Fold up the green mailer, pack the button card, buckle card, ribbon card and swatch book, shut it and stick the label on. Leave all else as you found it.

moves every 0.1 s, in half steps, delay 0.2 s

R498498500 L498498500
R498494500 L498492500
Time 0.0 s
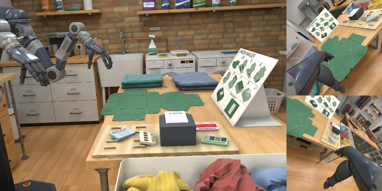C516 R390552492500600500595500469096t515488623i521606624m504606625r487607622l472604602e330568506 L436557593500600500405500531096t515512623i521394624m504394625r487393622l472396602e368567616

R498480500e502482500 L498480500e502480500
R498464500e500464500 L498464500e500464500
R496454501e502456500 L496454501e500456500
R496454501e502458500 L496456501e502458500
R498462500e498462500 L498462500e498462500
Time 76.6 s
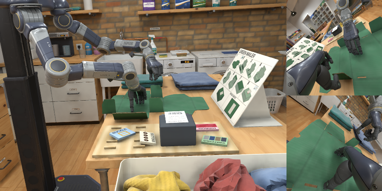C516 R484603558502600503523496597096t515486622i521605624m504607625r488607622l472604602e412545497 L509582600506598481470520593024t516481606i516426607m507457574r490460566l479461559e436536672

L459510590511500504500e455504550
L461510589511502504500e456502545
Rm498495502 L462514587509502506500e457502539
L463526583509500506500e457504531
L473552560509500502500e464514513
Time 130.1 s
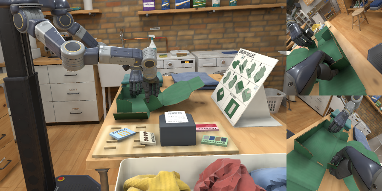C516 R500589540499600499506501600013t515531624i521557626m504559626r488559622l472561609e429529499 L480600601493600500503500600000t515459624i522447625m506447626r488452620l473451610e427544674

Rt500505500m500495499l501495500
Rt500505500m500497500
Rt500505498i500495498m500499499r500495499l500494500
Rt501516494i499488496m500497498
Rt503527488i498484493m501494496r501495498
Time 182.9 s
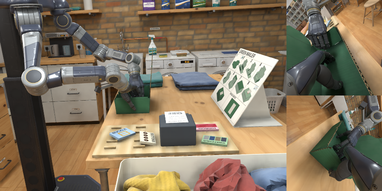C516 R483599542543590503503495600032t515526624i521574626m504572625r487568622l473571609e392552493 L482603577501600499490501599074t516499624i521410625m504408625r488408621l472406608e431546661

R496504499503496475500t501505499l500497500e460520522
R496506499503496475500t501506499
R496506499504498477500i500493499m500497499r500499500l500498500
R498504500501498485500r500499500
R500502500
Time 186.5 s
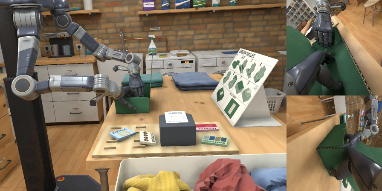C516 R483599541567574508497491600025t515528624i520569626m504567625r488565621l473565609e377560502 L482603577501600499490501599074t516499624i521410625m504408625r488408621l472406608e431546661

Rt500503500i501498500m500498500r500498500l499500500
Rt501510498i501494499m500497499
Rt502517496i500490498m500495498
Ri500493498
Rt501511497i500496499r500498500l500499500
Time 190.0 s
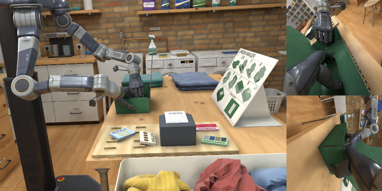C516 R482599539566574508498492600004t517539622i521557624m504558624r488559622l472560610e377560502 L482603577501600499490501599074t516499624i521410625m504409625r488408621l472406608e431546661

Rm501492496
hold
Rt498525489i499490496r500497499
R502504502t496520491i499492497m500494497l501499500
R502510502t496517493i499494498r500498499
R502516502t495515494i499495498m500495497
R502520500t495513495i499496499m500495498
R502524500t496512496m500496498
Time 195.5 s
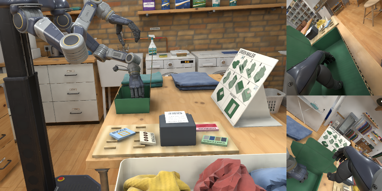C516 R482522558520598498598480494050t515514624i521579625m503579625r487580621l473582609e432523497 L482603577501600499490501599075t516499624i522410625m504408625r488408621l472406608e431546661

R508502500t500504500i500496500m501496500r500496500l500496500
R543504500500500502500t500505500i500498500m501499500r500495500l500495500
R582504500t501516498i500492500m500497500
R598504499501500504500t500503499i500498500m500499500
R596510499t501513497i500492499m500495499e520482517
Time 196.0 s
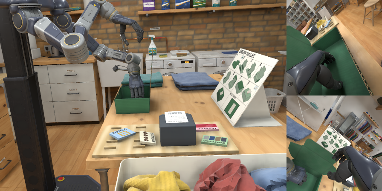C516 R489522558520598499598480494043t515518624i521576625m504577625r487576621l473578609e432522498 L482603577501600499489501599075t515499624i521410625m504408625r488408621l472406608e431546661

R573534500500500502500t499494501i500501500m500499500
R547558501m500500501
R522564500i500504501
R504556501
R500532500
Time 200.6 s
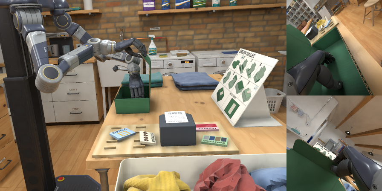C516 R498540559577563495563423497000t515538624i517550625m504551625r487551623l473554610e401551497 L482603577501600500489501599075t515499624i521409625m504408625r488408621l472406608e431546661

R518530497501502473500
R520530498499502476500t504525489i502484493m500493497l501499500
R522530498500502478500
R522532498500500480500
R524536497500500478500
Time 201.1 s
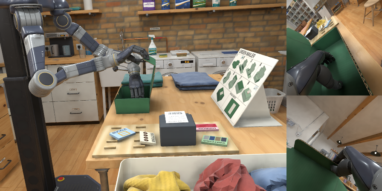C516 R501544558591540494540408498000t515539624i520551626m504551625r487551622l473553609e395556500 L482603577501600500489501599075t515499624i521409625m504408625r488408621l472406608e431546661

R524538499499500476500
R516526501501500485500
hold
R502508502
hold
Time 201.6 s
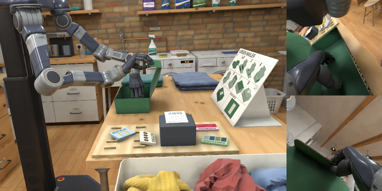C516 R506550558598521494520402499000t517538624i526550626m504551625r487550622l474552609e401555502 L482603577501600499489501599075t515499624i521410625m504408625r488408621l472406608e431546661

Rt501520492i494487494m501495497r501496498l499500500
R498504502499500504500t500507498i498496499m500498499r500499499l499500500
R495500503499500506500t500499500i501501500m500501500r500501500l500501500
R492496502502498508500t500498500i501501500m500502500r500502500l501503500
R488494502502498510500t500497500i501504501m500503500r500503500l500504500
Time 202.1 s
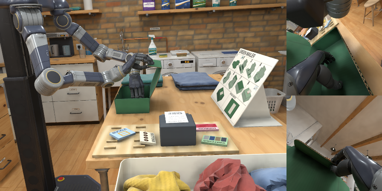C516 R506550558598521494521402499000t516538624i525551626m504551626r487551622l473552609e400555502 L482603577501600499489501599075t515499624i521410625m504408625r488408621l472406608e431546661

R470484504502500518500t500497500i502505501m500504500r500504500l500505500
R450472504501502526500t500489500i500515498m500512500r500511500l500508500
R434462505502500528500t499482500i499527497m500517500r500521500l500515501e445508492
R428456506502500528500t499483500i495531495r501516500l499516501e459500488
R427456504501500524500t499492500i497515499m500512500r500510500l500513500e473498489
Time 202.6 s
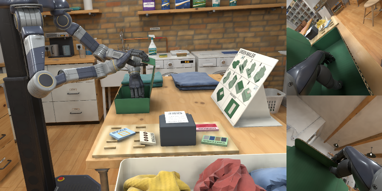C516 R498546558593535494535406497011t516531624i526557627m504558626r487558622l474559609e391557501 L482603577501600499490501599075t515499624i521410625m504408625r488408621l472406608e431546661

R432462505500500520500i497500501r500506500l499509499
R460478504500500512500i499494502r500504500
R488494500i499496501
R502502500
hold
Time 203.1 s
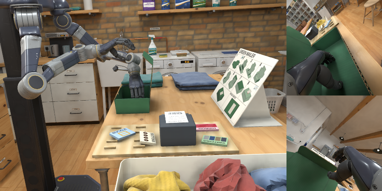C516 R480536560585553495553415497046t515517625i522579625m504576626r487577622l473579609e384557499 L482603577501600499489501599075t515499624i521410625m504408625r488408621l472406608e431546661

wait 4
R502500500
hold
hold
hold
R502502500e479512518
Re460524536
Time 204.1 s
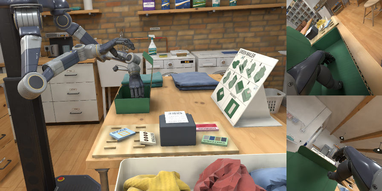C516 R480537560585553495553415496045t515517625i521577625m504577626r488577622l472579609e384557499 L482603577501600499489501599075t515499624i521410625m504408625r488408621l472406608e431546661

Re458526543
R500500500e460522543
Re463518542
Re469514539
Re474512536
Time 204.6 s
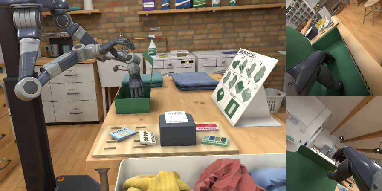C516 R480537559585553495553415496045t515517625i521577625m504577626r488577622l472579609e376562507 L482603577501600499490501599075t515499624i521410625m504408625r488408621l472406608e431546661

Re478508531
Re481506528
Re483506526
R505502483497494507500 L495502507
R510504457495488517500e497492476 L497464505
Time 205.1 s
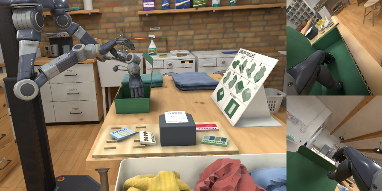C516 R480537559585553495553415496045t515517625i521577625m504577626r488577622l472579609e368565517 L482603577501600499489501599075t515499624i521410625m504408625r488408621l472406608e431546661

R509504443494482524500e511482441 L500424500t500501500i500499500
R504502440495480525500e524464406 L498400498t500501500
R500500439495478525500e533440377 L493398504500498500500
R498500439495478525500e528412362 L490402520498494500500
R494506440493478528500e513392369 L486416544498488498500
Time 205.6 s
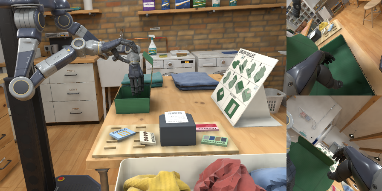C516 R483539547573568503568427509045t515517625i521577625m504577626r488578622l472579609e370562506 L482586578501600501490499599074t515498624i521408625m504409626r488408621l472406608e434542664

R484510442493478528500 L481442571495480497500
R470512443495480525500 L477464588493476497500
R457516447495482525500e461354424 L475472591493476497500e432520560
R450520451495482525500e459346445 L476474586493476497500
R453520456496484521500 L482480573496480499500
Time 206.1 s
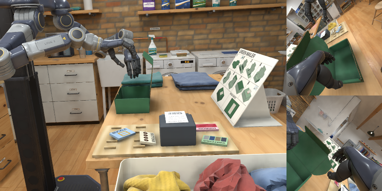C516 R478541530553584511580447529045t515517625i521577625m504577626r488578622l472579609e370530472 L478569594504600497473504596075t515498624i521408625m504409626r488408621l472406608e427542677

R461516467497488517500 L487486556498486498500
R466514472497490515500e495380495 L489490547498488498500e480504510
R468514470496492513500e489422504 L489490545498488500500e462510516
R458516465497490515500e465490509 L487486556496486499500e450510514
R439522457496484521500 L479478578495480497500e430514516
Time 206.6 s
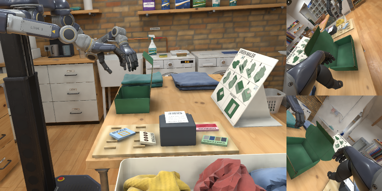C516 R466547519536593512583462541045t515517625i521577625m504577626r488578622l472579609e362491464 L474564611506600494458508590075t515498624i521408625m504409626r488408621l472406608e411546687

R435522460496482521500 L472474593493474495500e417518514
R463510479498488513500 L473472599493472495500
L475472601493472497500
L477472600493472497500
R500502502 L477472600493472497500
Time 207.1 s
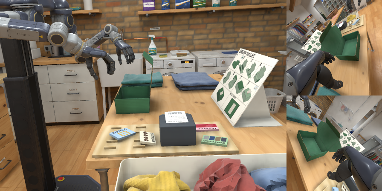C516 R454551510521597513582475551045t515517625i521577625m504577626r488578622l472579609e350495467 L468557634512599489439516578075t515498624i521408625m504409626r488408621l472406608e391551690

L473472601493472497500e442502497
L474474583495478497500
L486486544498490498500
R498498500
hold
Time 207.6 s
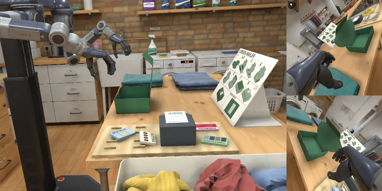C516 R454551511520597513582476551045t515517625i521577625m504577626r488578622l472579609e351495466 L462550659519597487423523560075t515498624i521408625m504409626r488408621l472406608e374553688

L500500500
hold
hold
R494498501 L495498503
R494498501 L493498504
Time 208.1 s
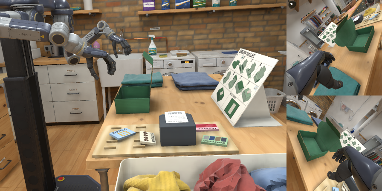C516 R454551510520597513582476551045t515517625i521577625m504577626r488578622l472579609e351495466 L462550659518597487423522560075t515498624i521408625m504409626r488408621l472406608e374552688

L495498503
R496498501
hold
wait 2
B500496501
B500489502
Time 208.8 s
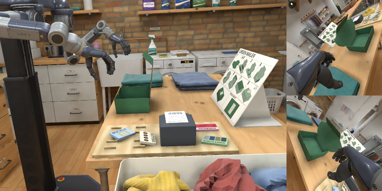C516 R454551511520597513582476551045t515517625i521577625m504577626r488578622l472579609e350495467 L462550660518597487423522560075t515498624i521408625m504409626r488408621l472406608e374553688

B501482504
R498502492 B501475505
B501467506
B501460508
B502455509
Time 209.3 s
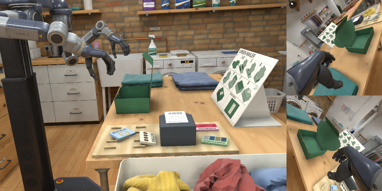C516 R454551505520597513582476552045t515517625i521577625m504577626r488578622l472579609e351495459 L461550654518597487423523559075t515498624i521408625m504409626r488408621l472406608e372553681

B502450510
L498500498500498500500 B502446511
B502442512
L498498498 B502439512
B503436513
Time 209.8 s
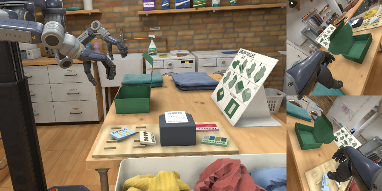C516 R457551482520597514580476555045t515517625i521577625m504577626r488578622l472579609e356495433 L458550631519597488420523556075t515498624i521408625m504409626r488408621l472406608e369553655

B503435513
B503435513
B502435513
B502436513
B503438513
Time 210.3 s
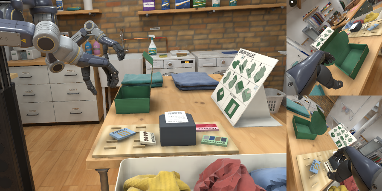C516 R463551451519597515577476559045t515517625i521577625m504577626r488578622l472579609e364495397 L456550600519597489417522552075t515498624i521408625m504409626r488408621l472406608e366553620

B503442512
B502446511
B502450510
L497500505 B502455509
B501461508
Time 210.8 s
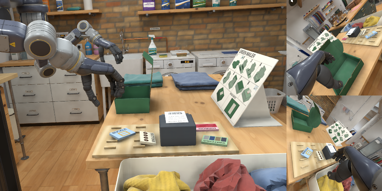C516 R470551422518597516574476563045t515517625i521577625m504577626r488578622l472579609e373495364 L456549571520597490415522548075t515498624i521408625m504409626r488408621l472406608e364553587

B501467507
B501474505
B500482504
B500489502
hold
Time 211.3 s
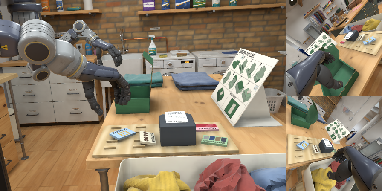C516 R474551405518597517572476565045t515517625i521577625m504577626r488578622l472579609e380495344 L456549553520597491414522545075t515498624i521408625m504409626r488408621l472406608e364553566

hold
hold
hold
hold
R500502502500498500500m500501500l500501500
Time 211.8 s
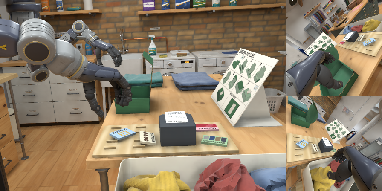C516 R475551403518597516572476565045t515517625i521577625m504577626r488578622l472579609e380495341 L456550551520597490413522545075t515498624i521408625m504409626r488408621l472406608e364553564

R514514532496486503500t500491500i500509500m500509500r500509500l500509500
R529526566495474503500t500483500i500517500m500517500r500516500l500513499
R536532579493468504500t500479500i500523500m500522500r500522500l500516496e616510499
R537534576493466505500t500480498i500517499m500520499r500520499l500514494e620512511
R537532574493468505500t500487498l500511495e618514521
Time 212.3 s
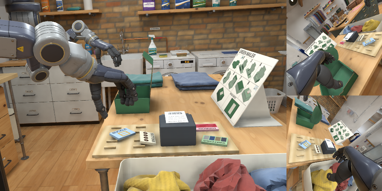C516 R478554410515598516565478573063t515508625i521587626m504586626r488587622l472589609e392496340 L456549551520597490414522545075t515498624i521408625m504409626r488408621l472406608e364553564

R535532573493468504500i500504499e612520531
R535532573493468504500m500502500e606526540
R537532576493468504500e604526551
R537532576493468504500e600528562
R536532577495468503500e591526568
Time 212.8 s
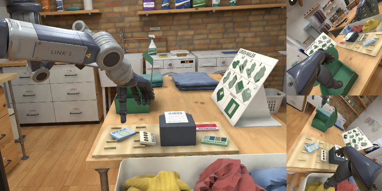C516 R489564431505599512539487591096t515488623i522606624m504606625r488606621l472604602e424501348 L456550551520597490414522545075t515498624i521408625m504409626r488408621l472406608e364553564

R537530574495468503500
R537530572493468504500
R535532575493468504500
R534532571495470503500e563518600
R521520543496482501500
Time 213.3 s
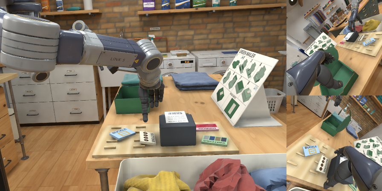C516 R499573452497600505509495599096t515487623i521606624m504607625r488606621l472604602e449508368 L456550551520597490414522545075t515498624i521408625m504409626r488408621l472406608e364553564

hold
hold
hold
hold
hold
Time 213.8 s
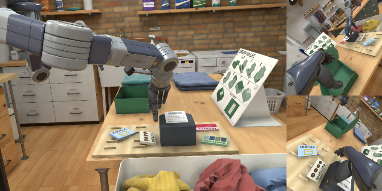C516 R504578462495600501495498600096t515488623i521606624m504607625r488606621l472604602e458511382 L456550551520597490414522545075t515498624i521408625m504409626r488408621l472406608e364553563

hold
R500500500
hold
hold
R472520493
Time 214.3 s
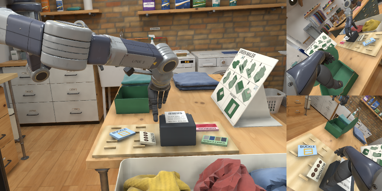C516 R504578462495600502495498600096t515488623i521606624m504607625r488606621l472604602e458511382 L456550551520597490414522545075t515498624i521408625m504409626r488408621l472406608e364553563

R451544489500502500500
R459558490e483530485
R478564494e491532504
R491558498e494534511
R496546499e496528513
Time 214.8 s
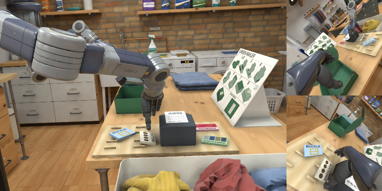C516 R498586460495600502496498600096t515488623i521606624m504607625r488606621l472604602e455515378 L456550551520597490414522545075t515498624i521408625m504409626r488408621l472406608e364553563

R498524498
hold
hold
Rl499499501
Rl498499501
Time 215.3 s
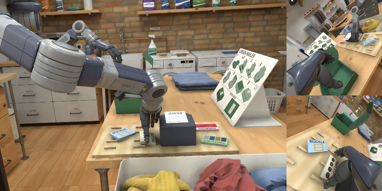C516 R496596460496600502496498600096t515488623i521606624m504607625r488606621l473605602e453521380 L456550551520597490414522545075t515498624i521408625m504409626r488408621l472406608e364553563

R500504500
R500506498
R502508498
R502508498l498500500
R502508498
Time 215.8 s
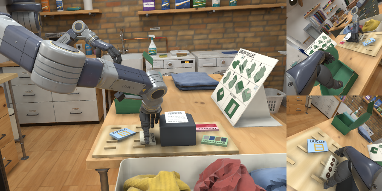C516 R496597460496600502495498600096t515487623i521606624m504607625r488606621l472604602e453521380 L456550551520597490414523545075t515498624i521408625m504409626r488408621l472406608e364553563

R502508498
R500500498500500500500
hold
R502498498l498502499
hold
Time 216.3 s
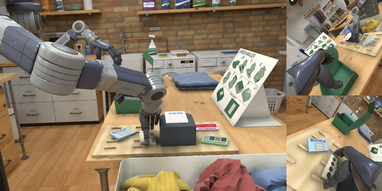C516 R496598460497600502494498600096t515487623i521606624m504607625r488606621l472603603e453522381 L456550551520597490414522545075t515498624i521408625m504409626r488408621l472406608e364553563

R500498498500502502500l498502499
Rl498502499
R502498500t500501500i500499500m500499500r500498500l499500500
R502498500501502504500t500509501i500491501m500490500r500490500l500493504
R502498500t500514501i500486501m500487500r500487500l501491505
Rt500514501i500487500m500488500r500487500l500492504
Rt500506500i500495500m500495500r500494500l499491504
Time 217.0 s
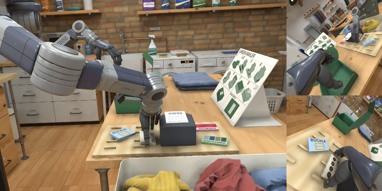C516 R496598460496600502495498600096t515491624i521602625m504603625r488602621l472603603e453522381 L456550551520597490414522545075t515498624i521408625m504409626r488408621l472406608e364553563

Rt500503500i499498500m500499500r500496500l499496502
Rt500510501i499495501m500498500r500497500l499495502
Rt500516501i499491501m500496500l499498501
Rt500520501i500488501m500494500
hold
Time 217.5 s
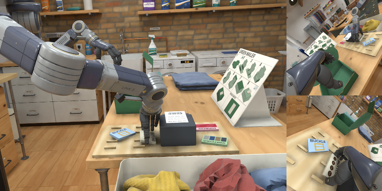C516 R496598460496600502495498600081t515498624i521595625m504594625r488589621l474594608e453522381 L456550551520597490414523545075t515498624i521408625m504409626r488408621l472406608e364553563

hold
R500486498i500487501
R498468498
R498442498
R498422498t502517500m501499500l499498501e509454484
R498416500e509448486
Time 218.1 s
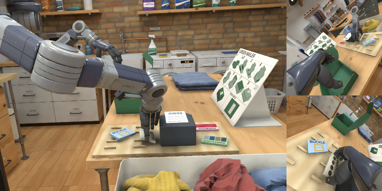C516 R496595460496600502495498600077t514501624i522595625m504591625r488588621l473592608e453521380 L456550551520597490414522545075t515498624i521408625m504409626r488408621l472406608e364553563

R498422500e506456489
R498452500
R498484500500500500500
hold
hold
